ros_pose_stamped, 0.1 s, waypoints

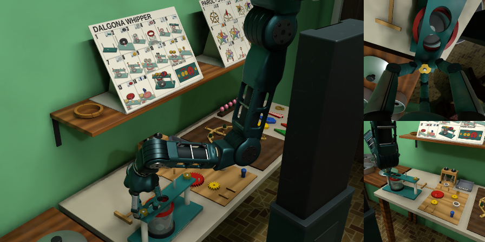R 239 307 940, 0 0 -100, -100 -2 0, 19, tips 0 -16 151, 15 9 151, -17 10 152. Base. Camera -525 797 1698, 68 -57 -45, -64 -77 0
pose: {position: {x: 0.2395, y: 0.3066, z: 0.9395}, orientation: {x: -0.714, y: 0.700, z: 0.003, w: 0.000}}
gripper: {position: 0.0188}
thumb: {thumb_x: 0.0000, thumb_y: -0.0156, thumb_z: 0.1510}
index: {index_x: 0.0151, index_y: 0.0087, index_z: 0.1510}
middle: {middle_x: -0.0175, middle_y: 0.0101, middle_z: 0.1520}
base: {forward: 0.0000, left: 0.0000, turn_left: 0.000}

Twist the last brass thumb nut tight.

pose: {position: {x: 0.2391, y: 0.3079, z: 0.9424}, orientation: {x: -0.698, y: 0.716, z: 0.003, w: 0.000}}
gripper: {position: 0.0278}
thumb: {thumb_x: -0.0010, thumb_y: 0.0144, thumb_z: 0.1320}
index: {index_x: -0.0228, index_y: -0.0102, index_z: 0.1180}
middle: {middle_x: 0.0235, middle_y: -0.0149, middle_z: 0.1150}
